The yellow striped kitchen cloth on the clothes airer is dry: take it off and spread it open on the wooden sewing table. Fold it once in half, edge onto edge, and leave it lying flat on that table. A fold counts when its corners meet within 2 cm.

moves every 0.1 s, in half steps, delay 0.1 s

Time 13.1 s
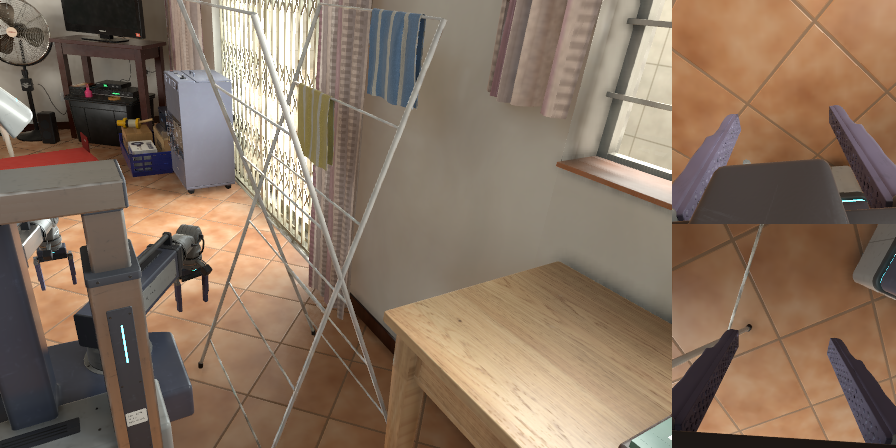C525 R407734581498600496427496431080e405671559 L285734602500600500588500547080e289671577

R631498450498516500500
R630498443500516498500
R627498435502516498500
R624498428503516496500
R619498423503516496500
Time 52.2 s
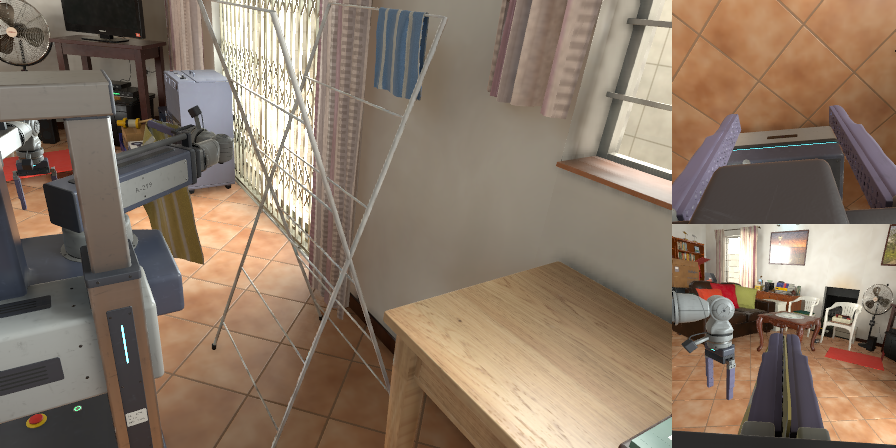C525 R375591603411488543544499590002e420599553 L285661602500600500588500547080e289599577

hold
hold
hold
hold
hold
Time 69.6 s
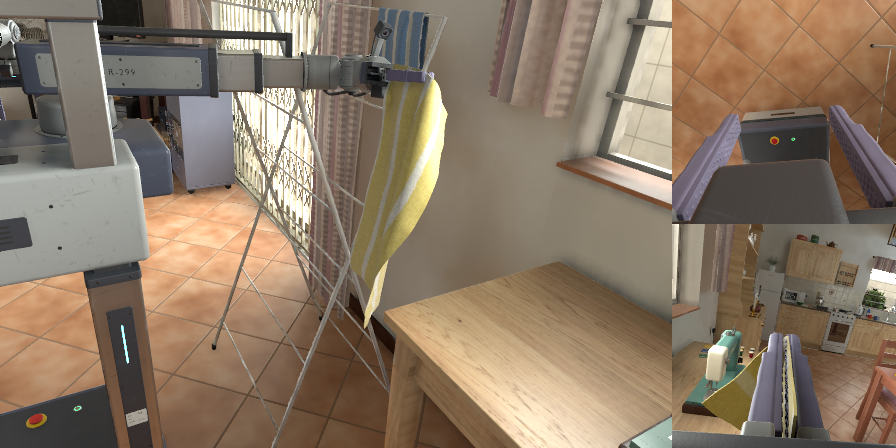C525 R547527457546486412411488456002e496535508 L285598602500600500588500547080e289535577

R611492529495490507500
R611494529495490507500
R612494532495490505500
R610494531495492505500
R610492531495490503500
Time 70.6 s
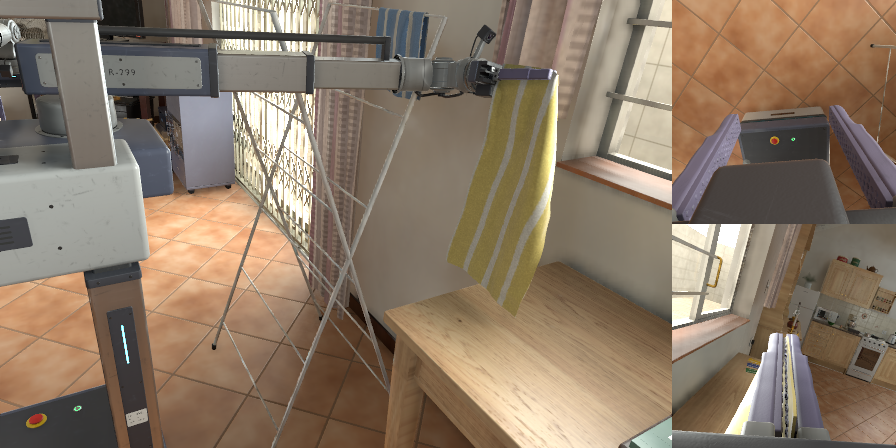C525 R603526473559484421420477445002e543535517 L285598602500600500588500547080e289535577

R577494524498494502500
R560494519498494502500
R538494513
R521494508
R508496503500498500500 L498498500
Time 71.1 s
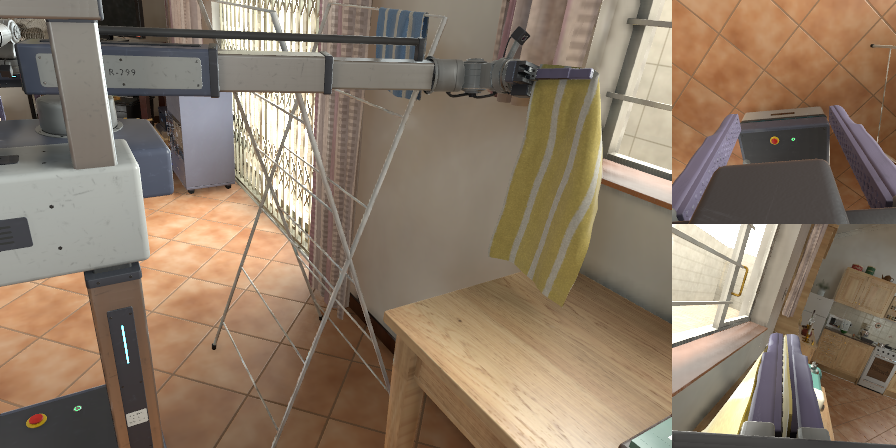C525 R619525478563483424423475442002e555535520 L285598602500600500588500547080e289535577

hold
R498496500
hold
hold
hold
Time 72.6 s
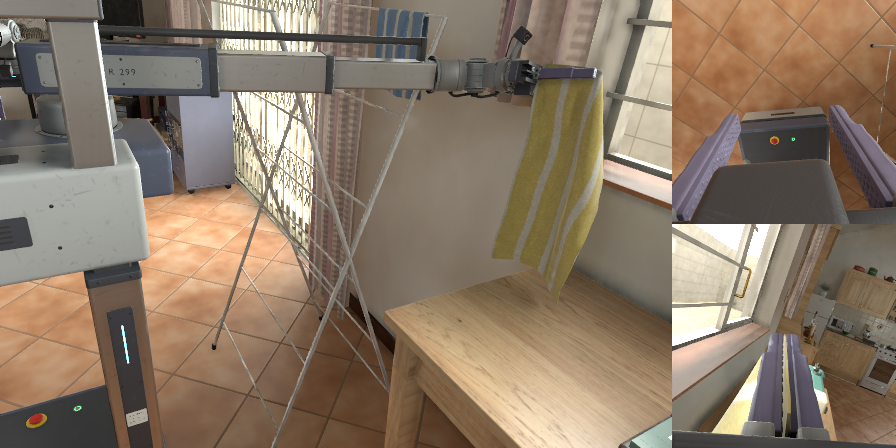C525 R619525478563483424423475441002e555535520 L285598602500600500588500547080e289535577

hold
hold
hold
hold
hold
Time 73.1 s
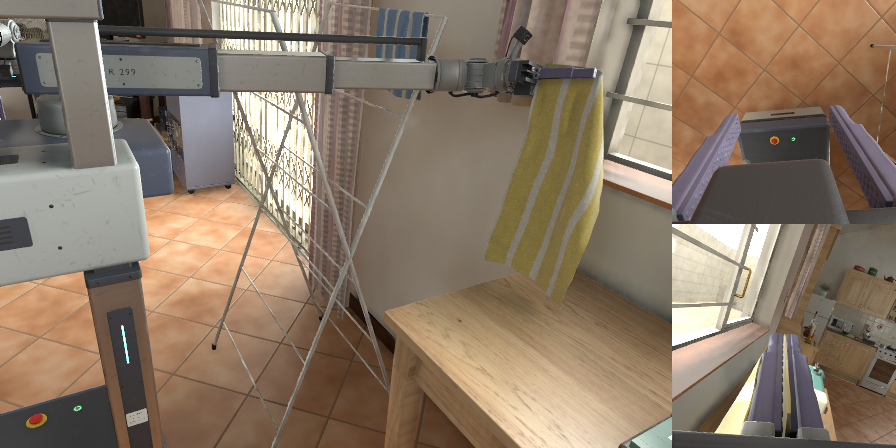C525 R619525478563483424423475441002e555535520 L285598602500600500588500547080e289535577

hold
hold
hold
hold
hold
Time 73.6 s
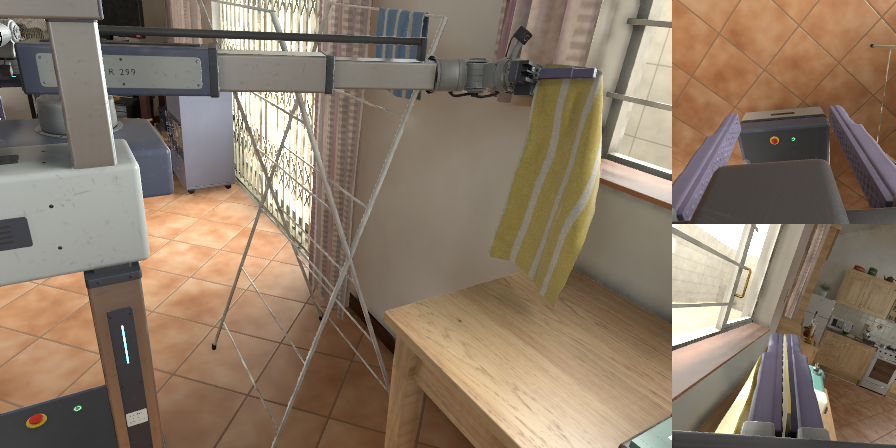C525 R619525478563483424423475441002e555535520 L285598602500600500588500547080e289535577

hold
hold
hold
hold
hold
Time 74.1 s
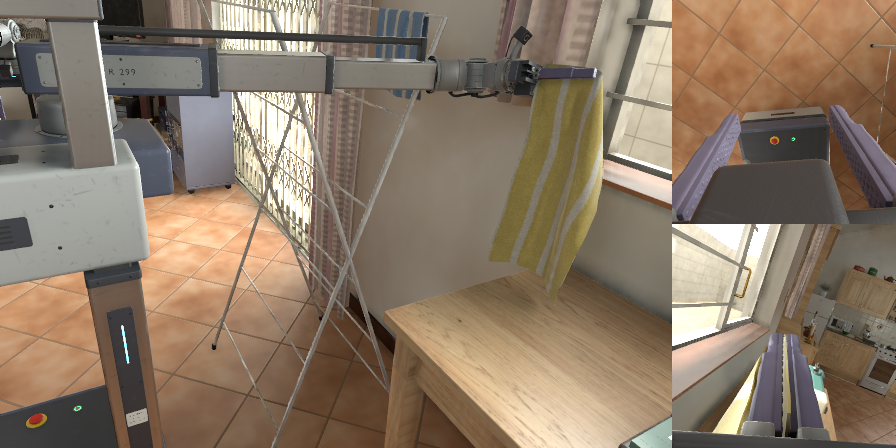C525 R619525478563483424423475441002e555535520 L285598602500600500588500547080e289535577

hold
hold
hold
hold
hold
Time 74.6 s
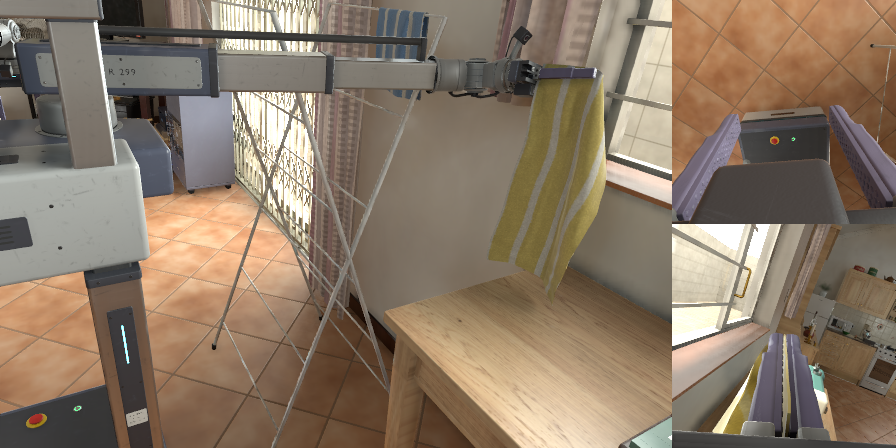C525 R619525478563483424423475441002e555535520 L285598602500600500588500547080e289535577

hold
hold
hold
hold
hold
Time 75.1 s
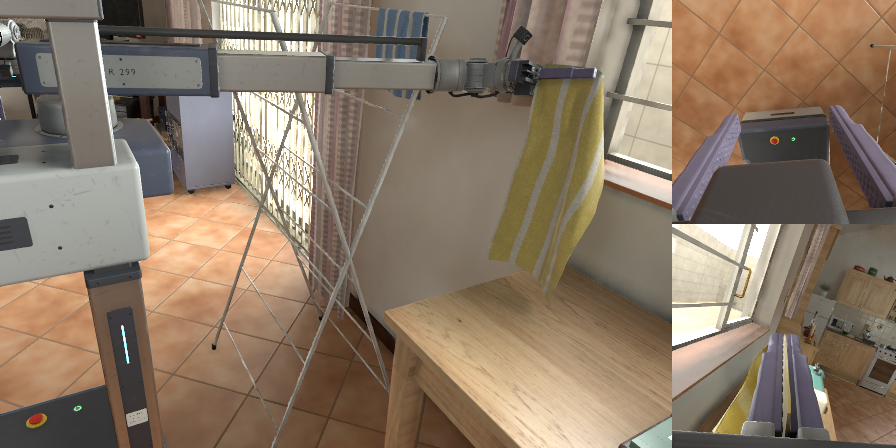C525 R619525478563483424423475441002e555535520 L285598602500600500588500547080e289535577

hold
hold
hold
R498500500 L498504500
R498512500e502516500 L498516500e500516500
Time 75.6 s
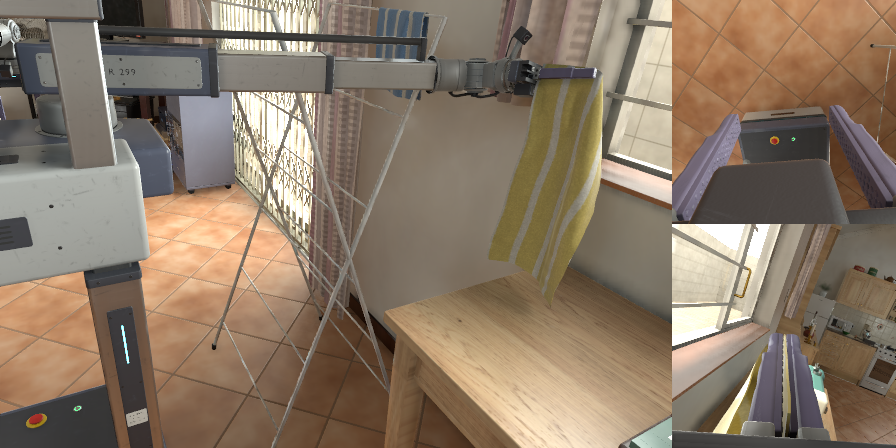C525 R619525478563483424423475441002e555535520 L285598602500600500588500547080e289535577

R498530500e500534500 L498532500e500534500
R496544499e500544500 L498548500e500544500
R496552499e500550500 L498554500e500550500
R498548500e500550500 L498552500e500550500
R498536500e502542500 L498542500e500542500
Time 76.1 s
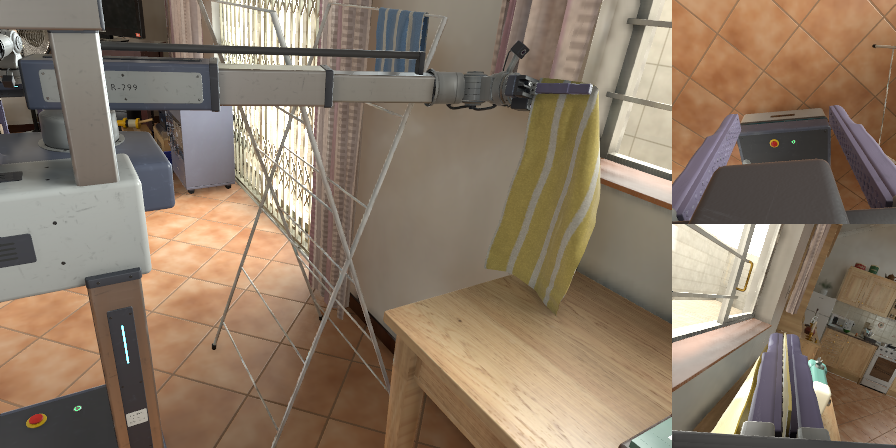C525 R619535478563484424423475441002e555546520 L285607602500600500588500547080e289546577

hold
hold
hold
hold
hold
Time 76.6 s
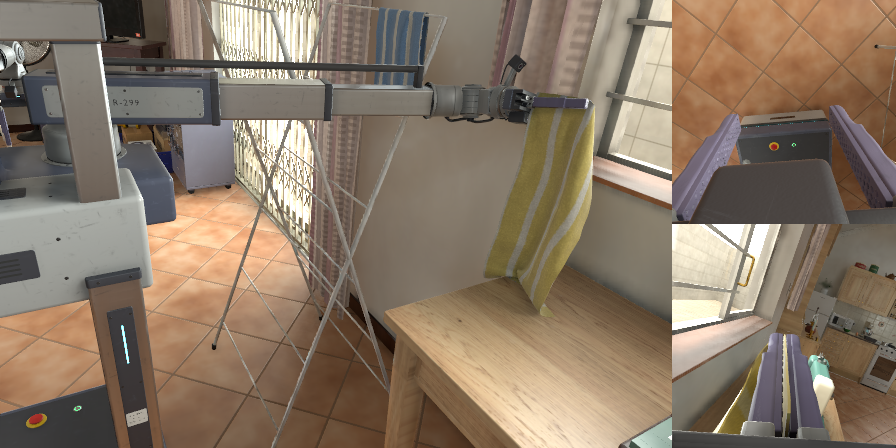C525 R619539478563483424423475441002e555548520 L285611602500600500588500547080e289548577

hold
R488504488504510503500
R476514474507522505500
R471518469509528506500
R470518472507526505500
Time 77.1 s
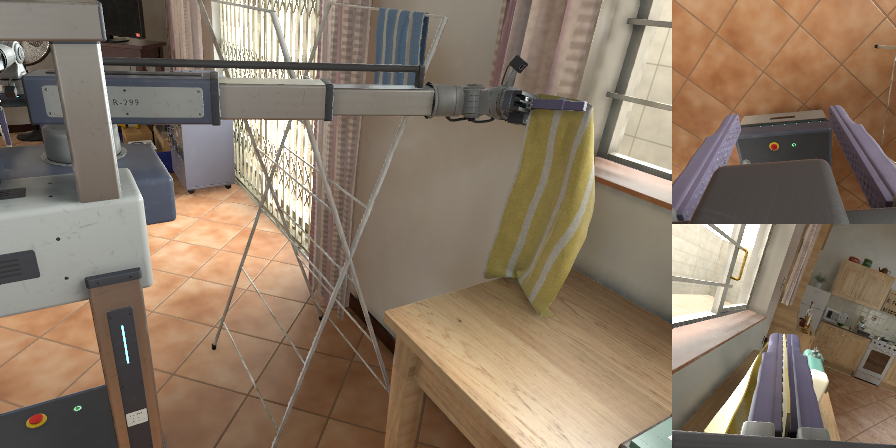C525 R617541475557487419419474448002e557548520 L285611602500600500588500547080e289548577

R479510482506518503500
hold
hold
hold
hold
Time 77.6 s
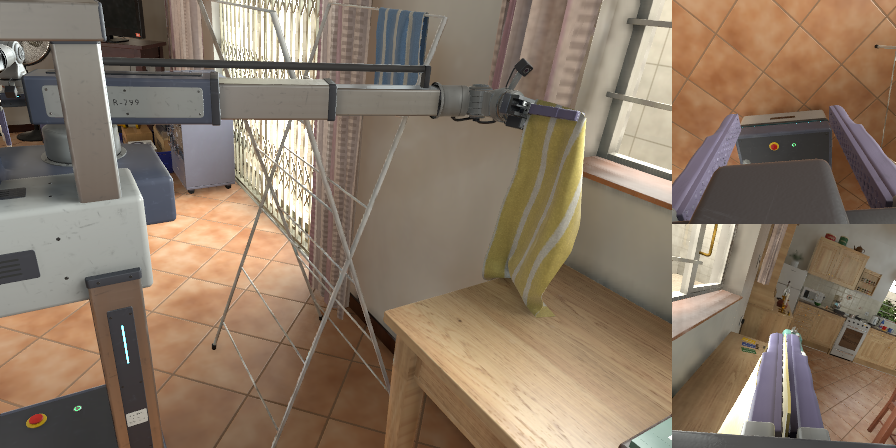C525 R614543472548490413414475455002e559548521 L285611602500600500588500547080e289548577

hold
hold
hold
R498500500 L498504502
R498514500e502518500 L498518500e500518500
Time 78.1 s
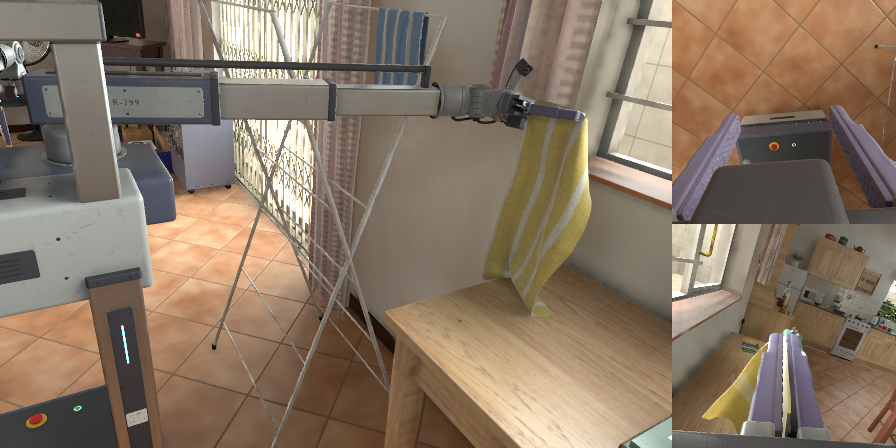C525 R614543472548490413414475455002e559549521 L285611602500600500588500547080e289549577

R498530500e502534500 L498534500e500534500
R498540500e502544500 L498544500e500544500
R498536500e502542500 L498540502e500542500
R496522499e502528500 L498526500e500528500
L498510500
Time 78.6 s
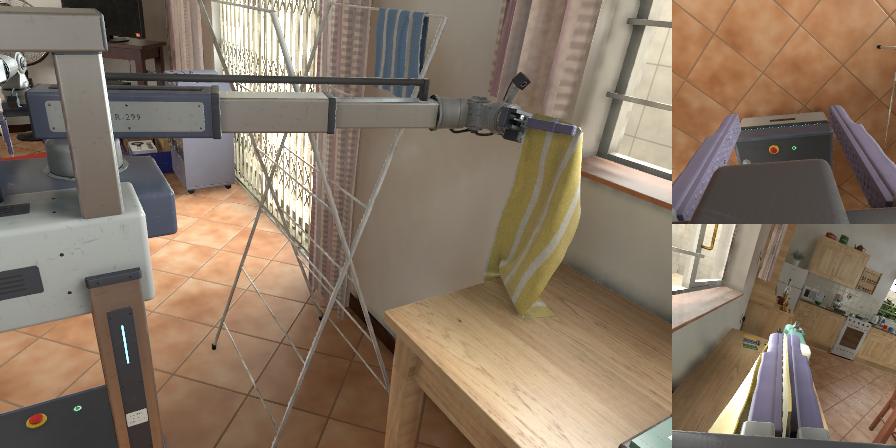C525 R614551472548490413414475455002e559557521 L285619602500600500588500547080e289557577

hold
hold
R498496502
hold
hold
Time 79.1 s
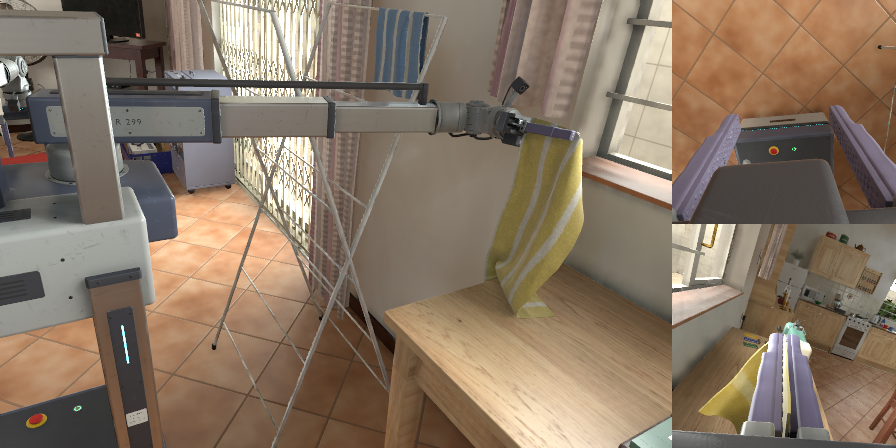C525 R614552472548490413414475455002e559557521 L285620602500600500588500547080e289557577

hold
R485494495500504500500
R468494488498510500500
R447494481498514500500
R435494478498518500500
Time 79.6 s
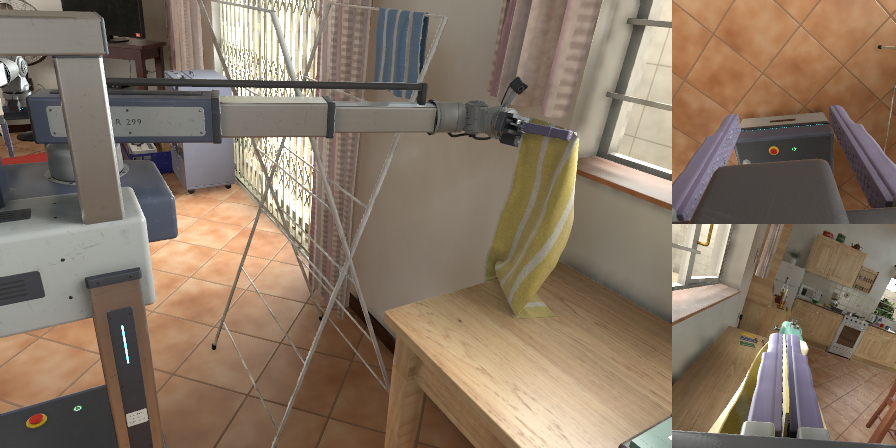C525 R610552470545490411413474459002e556557520 L285620602500600500588500547080e289557577

R440494481498516500500
R454494486498514500500
R473494491
hold
R496496499
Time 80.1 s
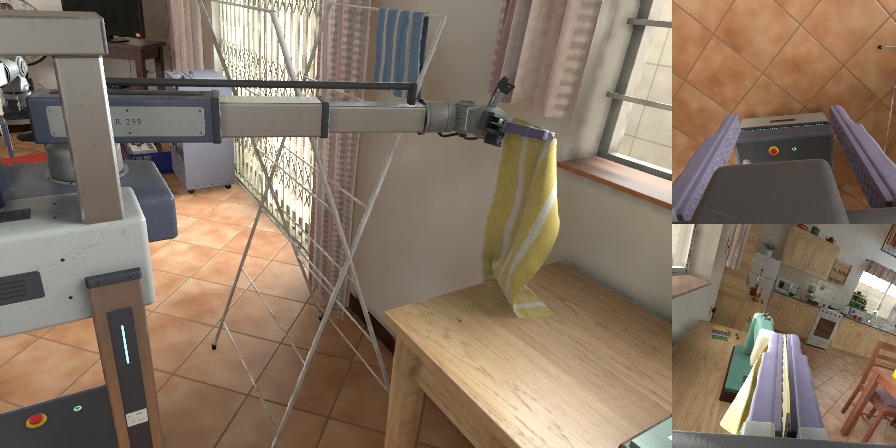C525 R599551467536489407409474468002e552557519 L285620602500600500588500547080e289557577

hold
hold
hold
hold
hold
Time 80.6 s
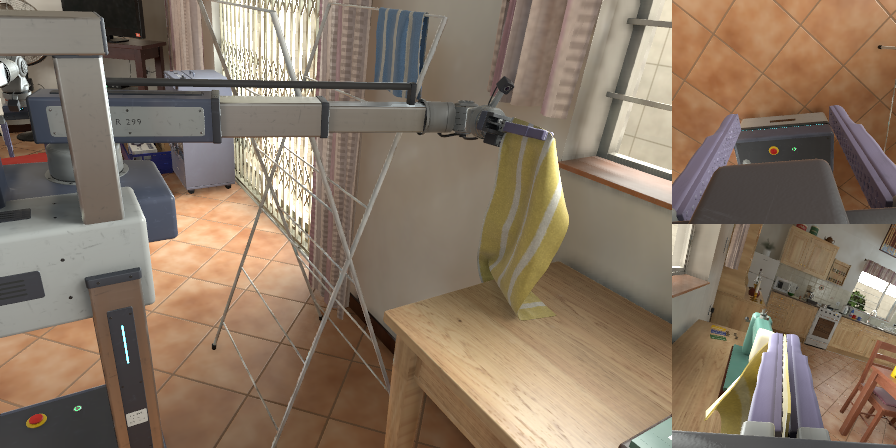C525 R599551467536489407409474468002e552557519 L285620602500600500588500547080e289557577

hold
R498502500e502506500 L498506500e500506500
R498516500e502520500 L498520500e500520500
R498534500e502536500 L498538500e500536500
R498550500e502548502 L498552500e500548500
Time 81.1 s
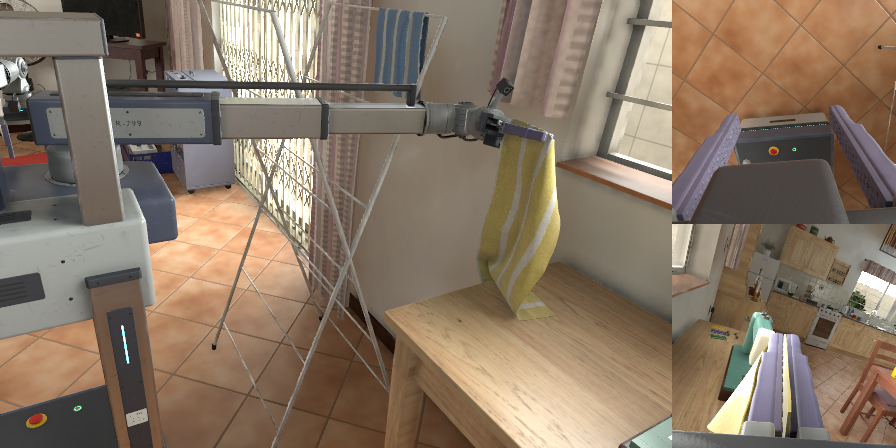C525 R599554467536489407409474468002e552561519 L285622602500600500588500547080e289561577

R498558500e502550502 L498560500e500550500
R498558500e502548502 L498562500e500548500
R496552501e502548502 L498560500e500548500
R496540501e502548500 L498550500e500548500
R498522500e502534500 L498534502e502534500
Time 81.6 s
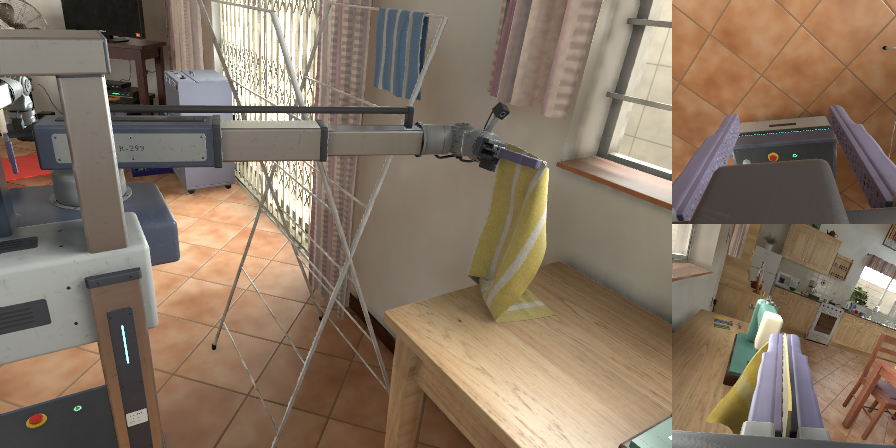C525 R599567467536491407409474468002e552574519 L285635602500600500588500547080e289574577

R498506500
L500498500
hold
hold
hold
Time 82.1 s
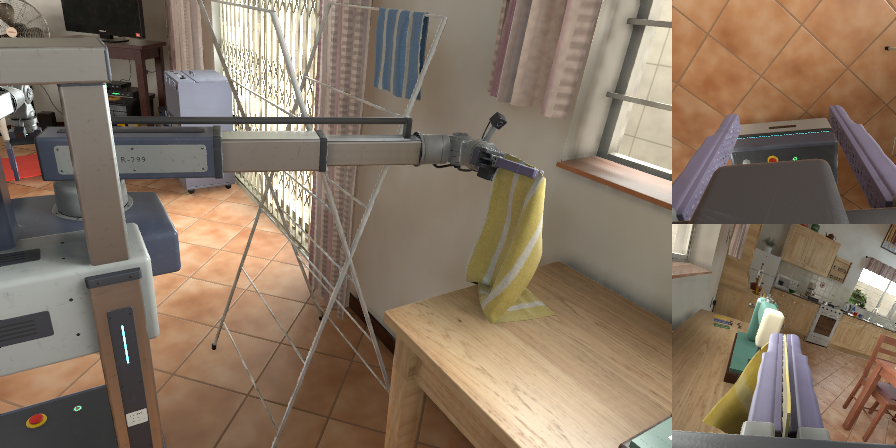C525 R599569467536489407409474468002e552575519 L285638602500600500588500547080e289575577

R498496500
hold
R492496499
R476496496
R455496490500502500500
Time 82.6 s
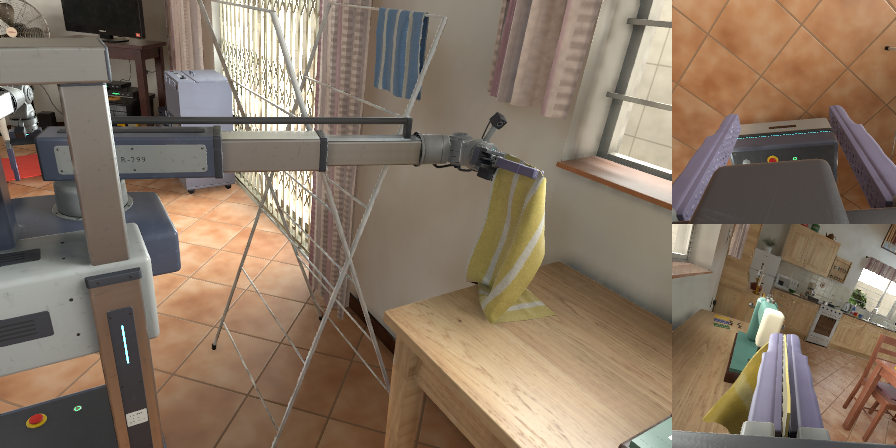C525 R599569467536489407409474468002e551576519 L285638602500600500588500547080e289576577

R431496486
R420496482500504500500
R425496485
R447496489
R472496495
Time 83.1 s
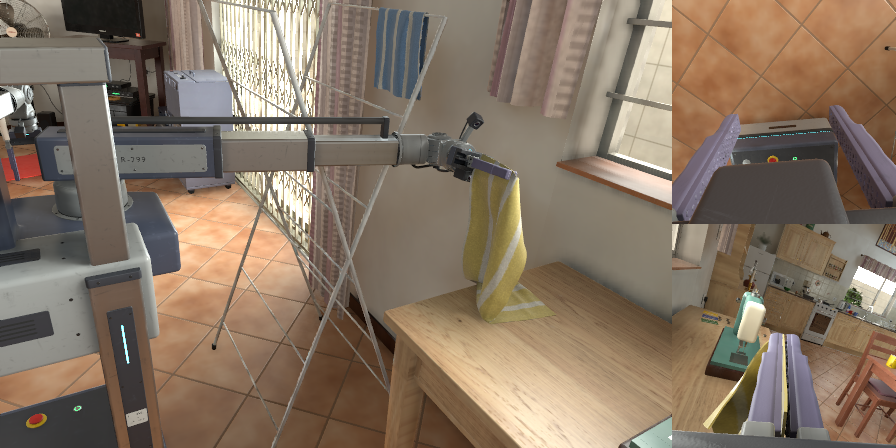C525 R583569463534489407408474469002e536576516 L285638602500600500588500547080e289576577

R490496498
hold
hold
hold
hold
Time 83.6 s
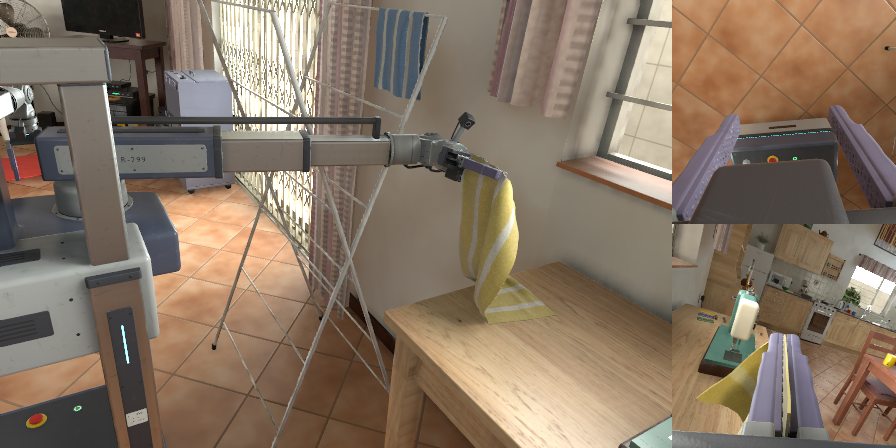C525 R581569463534489407408474470002e535576516 L285638602500600500588500547080e289576577

hold
hold
hold
hold
hold
